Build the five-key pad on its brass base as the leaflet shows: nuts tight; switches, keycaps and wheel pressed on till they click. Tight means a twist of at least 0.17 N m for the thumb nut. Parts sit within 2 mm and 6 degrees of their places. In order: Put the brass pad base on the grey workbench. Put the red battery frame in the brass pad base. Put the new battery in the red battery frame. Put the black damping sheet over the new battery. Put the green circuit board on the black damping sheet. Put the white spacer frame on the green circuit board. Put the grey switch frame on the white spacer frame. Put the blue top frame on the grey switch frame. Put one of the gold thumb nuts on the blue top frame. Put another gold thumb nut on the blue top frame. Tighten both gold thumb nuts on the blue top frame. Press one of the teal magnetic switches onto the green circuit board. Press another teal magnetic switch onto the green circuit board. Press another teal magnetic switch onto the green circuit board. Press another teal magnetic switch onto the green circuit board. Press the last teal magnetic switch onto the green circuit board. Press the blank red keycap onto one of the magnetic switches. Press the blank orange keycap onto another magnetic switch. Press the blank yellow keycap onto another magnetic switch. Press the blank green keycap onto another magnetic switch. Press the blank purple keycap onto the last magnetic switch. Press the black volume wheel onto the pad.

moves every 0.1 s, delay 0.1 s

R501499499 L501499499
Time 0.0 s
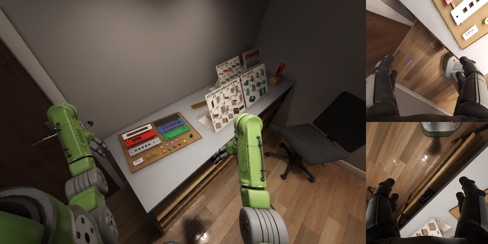C544 R558660338500600500401500515126t518426647i518574647m482574647r482426647e553625266 L380660353500600500599500485126t518574647i518426647m482426647r482574647e421625293 E509544

R501497499 L501496499
R501490499e500491501 L501489499e500490501
R501481498e500483501 L501480498e500483501
R501477498e500478501 L501475498e500478501
R501479498e500479501 L501478498e500479501
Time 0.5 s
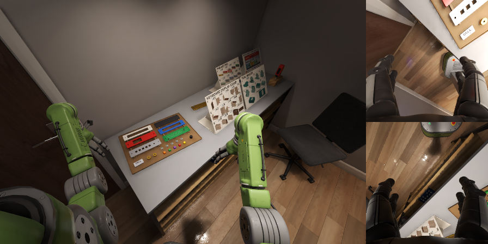C544 R558659337500600500401500515126t518426647i518574647m482574647r482426647e553625265 L381659353500600500599500485126t518574647i518426647m482426647r482574647e421625293 E509544

R501483499e500483501 L501483498e500483500
R501492499 L501491499
hold
hold
hold
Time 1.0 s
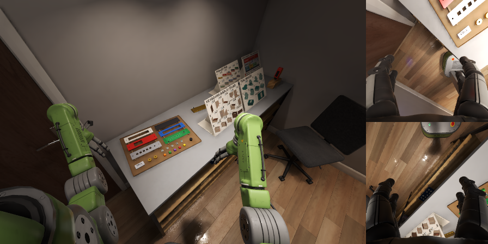C544 R558659338500600500401500515126t518426647i518574647m482574647r482426647e553624266 L381659353500600500599500485126t518574647i518426647m482426647r482574647e421624293 E509544

Re500500501 Le501499500
hold
L501499498
hold
B500498502
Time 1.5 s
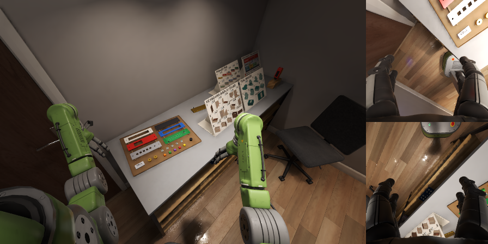C544 R558659338500600500401500515126t518426647i518574647m482574647r482426647e552625266 L381660353500600500599500485126t518574647i518426647m482426647r482574647e421624293 E509544

B500495507
B500491514
B500487519
R502499498 B500483524
B500480530
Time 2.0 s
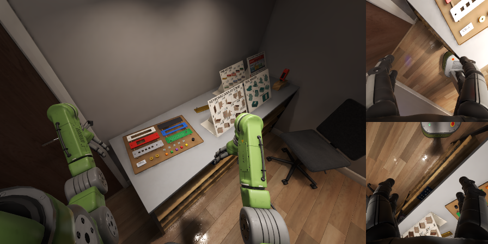C544 R558659337500600500401500515126t518426647i518574647m482574647r482426647e553625265 L381660353500600500599500485126t518574647i518426647m482426647r482574647e422624293 E509544

B501476536
B501472541
B501469546
B501466550
B501463554
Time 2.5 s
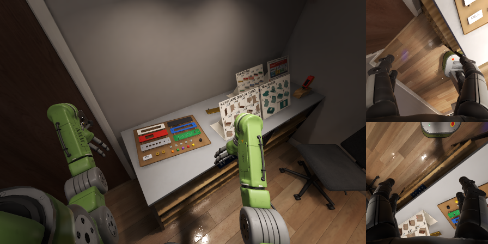C544 R558659338500600500401500515126t518426647i518574647m482574647r482426647e552624265 L381660353500600500599500485126t518574647i518426647m482426647r482574647e421624294 E509544

B502460559
B502457563
B502455568
B502452571
B503450573
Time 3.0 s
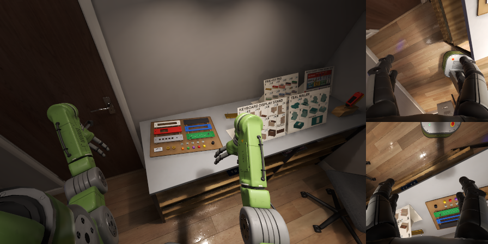C544 R558659338500600500401500515126t518426647i518574647m482574647r482426647e552624265 L381660353500600500599500485126t518574647i518426647m482426647r482574647e421624296 E509544

B503448576
B503447579
B504445582
B504444583
B504443584
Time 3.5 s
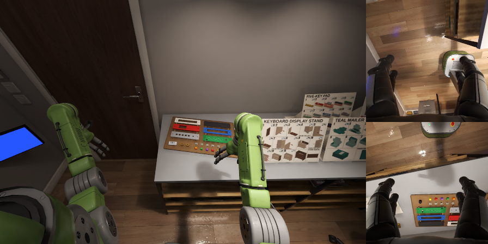C544 R558659338500600500401500515126t518426647i518574647m482574647r482426647e551624265 L381660353500600500599500485126t518574647i518426647m482426647r482574647e421624296 E509544

B504443585
B504443585
B503442585
B504442586
B504443586
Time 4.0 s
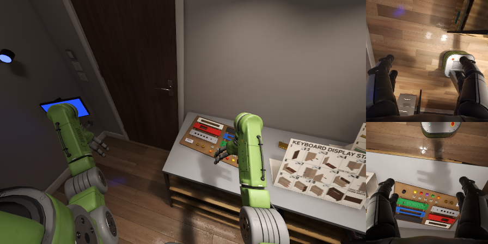C544 R558659338500600500401500515126t518426647i518574647m482574647r482426647e551624265 L381660353500600500599500485126t518574647i518426647m482426647r482574647e421624296 E509544

B504444584
B503444582
B503445580
B503447578
B503449576
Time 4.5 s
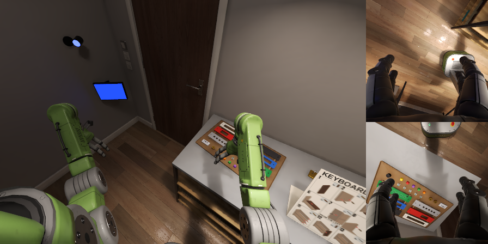C544 R557659338500600500401500515126t518426647i518574647m482574647r482426647e551624265 L380660353500600500599500485126t518574647i518426647m482426647r482574647e420624296 E509544

B503451573
B503453570
B502455566
B502458562
B502461558
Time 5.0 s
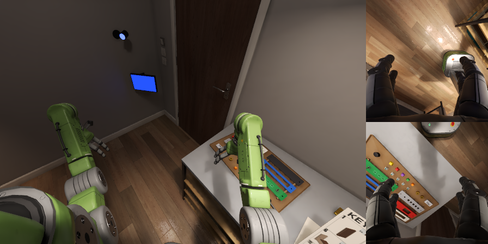C544 R557659338500600500401500515126t518426647i518574647m482574647r482426647e551624265 L380660353500600500599500485126t518574647i518426647m482426647r482574647e420624295 E509544

B502463555
B501467550
B501470545
B500473539
B500477534
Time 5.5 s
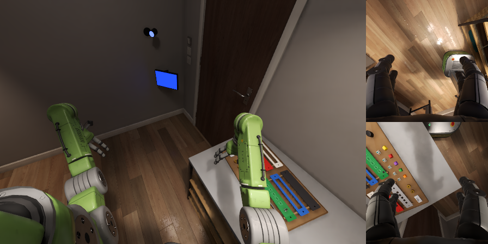C544 R557659338500600500401500515126t518426647i518574647m482574647r482426647e551624265 L380659353500600500599500485126t518574647i518426647m482426647r482574647e420624294 E509544

B500481529
B500484523
B500487518
B500492512
B500496507
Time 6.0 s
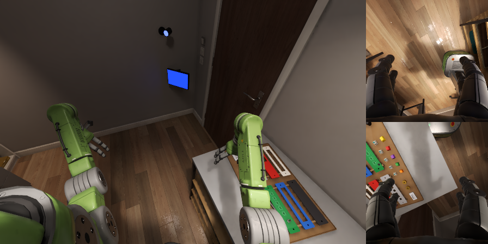C544 R557659338500600500401500515126t518426647i518574647m482574647r482426647e552624266 L380659353500600500599500485126t518574647i518426647m482426647r482574647e420624293 E509544

hold
hold
hold
hold
hold
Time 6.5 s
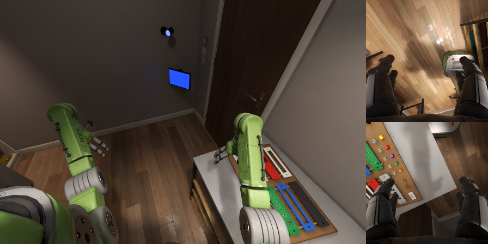C544 R558659338500600500401500515126t518426647i518574647m482574647r482426647e553624266 L381660353500600500599500485126t518574647i518426647m482426647r482574647e421624293 E509544

hold
E494500
E476499
E449498
E419496
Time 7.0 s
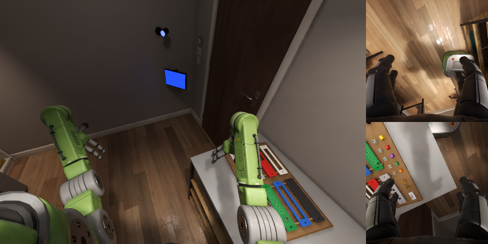C544 R552659340500600500401500510126t518426647i518574647m482574647r482426647e550624268 L374660346500600500599500490126t518574647i518426647m482426647r482574647e418624288 E506544

E390495
E366494
E348493
E339493
E337493
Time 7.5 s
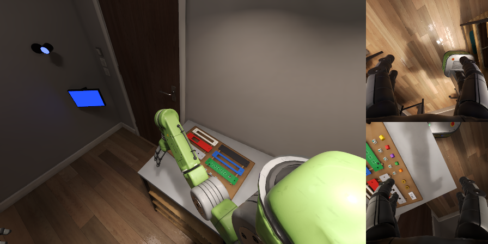C543 R472660349500600500415500447126t518426647i518574647m482574647r482426647e515625291 L328660245500600500585500553126t518574647i518426647m482426647r482574647e397625226 E468542

E344493
E359494
E381495
E409496
E441497
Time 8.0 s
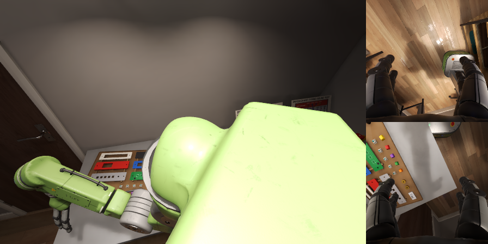C541 R394661295500600500477500403126t518426647i518574647m482574647r482426647e466626284 L365661120500600500523500597126t518574647i518426647m482426647r482574647e428626155 E424540

hold
hold
hold
hold
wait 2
R501499503
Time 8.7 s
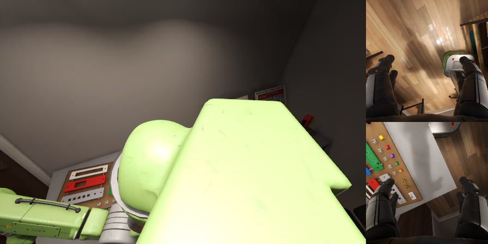C540 R385661278500600500492500400126t518426647i518574647m482574647r482426647e457626278 L382661100500600500508500600126t518574647i518426647m482426647r482574647e440626145 E415540

R500498515500502500500
R499496529500503501500e498491509 Le499501500
R500494544501505501500
R504493555501507501500
R510493561501507501500
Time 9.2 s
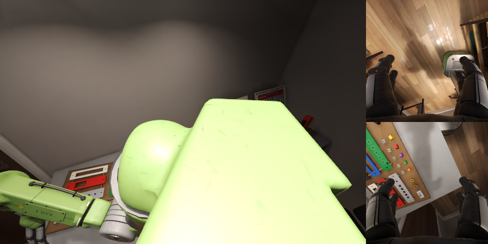C540 R385660293499600501486501401126t518426647i518574647m482574647r482426647e457624282 L382662101500600500509500600126t518574647i518426647m482426647r482574647e440627145 E415540

R515492561501507501500
R521492559502507501500
R525492558502507501500
R529493556502507501500
R533493554502508500500
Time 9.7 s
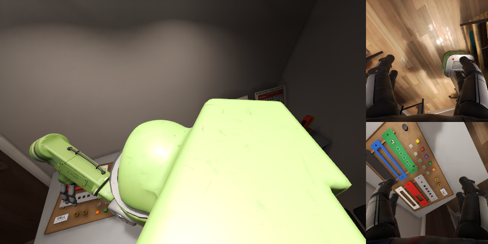C540 R394656325497600502473501404126t518426647i518574647m482574647r482426647e460622292 L383662100500600500508500600126t518574647i518426647m482426647r482574647e439627145 E415540

R536493552502507500500
R538493551502507500500
R540493550502507500500
R541493548502506500500
R543494546502506500500
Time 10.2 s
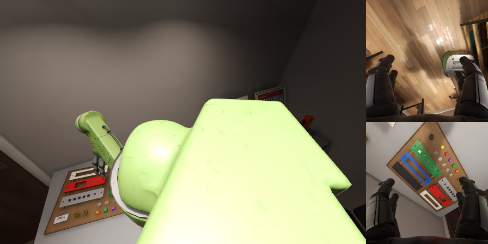C540 R414652353497600505460503408126t518426647i518574647m482574647r482426647e467619300 L382662100500600500508500600126t518574647i518426647m482426647r482574647e439627145 E415540

R544494545502506500500
R545494544502506500500
R546494543501506500500
R547493543501506500500
R547493542502506500500e511491521 Le499501500
